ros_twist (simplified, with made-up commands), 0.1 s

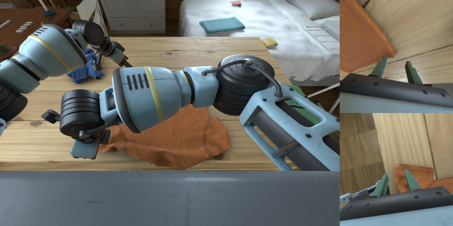R 320 240 865, 0 37 -93, 100 0 0, 45. L 710 199 864, 33 -33 -88, 71 71 0, 50. Base. Head 0 58. Camera 193 0 1266, 53 0 -85, 0 -100 0

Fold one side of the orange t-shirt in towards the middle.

right_twist: {linear: {x: 0.015, y: -0.011, z: -0.071}, angular: {x: 0.09, y: 0.00, z: 0.00}}
right_gripper: {position: 0.045}
left_twist: {linear: {x: -0.037, y: -0.023, z: -0.075}, angular: {x: 0.00, y: 0.00, z: 0.00}}
left_gripper: {position: 0.050}
cmd_vel: {linear: {x: 0.000, y: 0.000}, angular: {z: 0.00}}
head: {pan: 0.00, tilt: 0.00}
